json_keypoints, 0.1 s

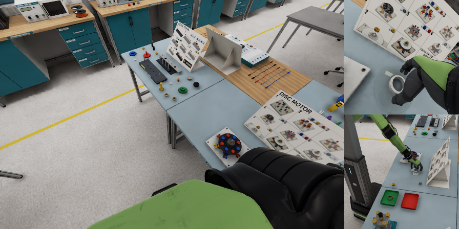R 93 -600 30, 0 0 -100, 10 -99 0, 72, tips 15 3 124, 24 90 125, 7 90 125, -10 40 66. Base. Head -22 56. Camera 116 -27 815, 52 -21 -83, -38 -93 0
{"arm": {"points": [93.3, -600.4, 149.8, 88.6, -554.4, 29.8, 98.3, -646.3, 29.7], "thumb": [14.7, 2.8, 124.2], "index": [23.8, 90.4, 125.3], "middle": [6.8, 90.0, 125.2], "ring": [-10.0, 39.8, 66.2]}, "base": [0.0, 0.0, 0.000], "head": [-0.385, 0.978]}

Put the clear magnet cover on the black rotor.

{"arm": {"points": [93.1, -600.9, 142.8, 89.0, -554.8, 22.8, 97.8, -646.8, 22.7], "thumb": [14.8, 2.9, 124.2], "index": [23.8, 90.5, 125.2], "middle": [6.8, 90.2, 125.2], "ring": [-10.0, 40.2, 65.8]}, "base": [0.0, 0.0, -0.001], "head": [-0.387, 0.978]}
